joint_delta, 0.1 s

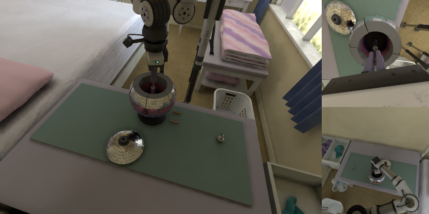R joints 68 115 -87 123 -67 79 120, 630 -23 237, 0 0 -100, -92 -40 0, 7. Torso joints 645. Base. Camera 1069 97 604, -64 -12 -76, -26 96 7

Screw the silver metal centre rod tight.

R500500500500500500500515 B500500500
